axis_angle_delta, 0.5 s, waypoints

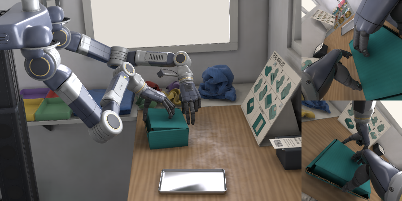R 475 45 91, 7 -1 -100, 100 0 7, 92, tips 11 -13 122, 21 94 125, 4 93 125, -13 89 121, -28 93 108. L 593 60 72, 0 0 -100, -9 100 0, 96, tips 15 12 123, 24 -106 124, 7 -106 125, -10 -40 66, -21 -39 59. Base. Camera 340 -1722 810, 6 94 -34, 99 -8 -6

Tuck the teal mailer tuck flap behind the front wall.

right position: -2.9 0.0 0.3; rotation: 0.13 -0.96 0.27 3.6; gripper: 9.1; thumb: 0.0 0.0 0.0; index: 0.0 -0.1 0.0; middle: 0.0 0.0 0.0; ring: 0.0 0.0 0.0; little: 0.0 0.1 0.0
left position: -0.1 0.1 0.1; rotation: 0.04 -0.53 -0.85 0.1; thumb: 0.0 0.0 0.0; index: 0.0 0.1 0.0; middle: 0.0 0.0 0.0; ring: 0.0 0.0 0.0; little: 0.0 0.0 0.0
base: 0.0 0.0 0.0
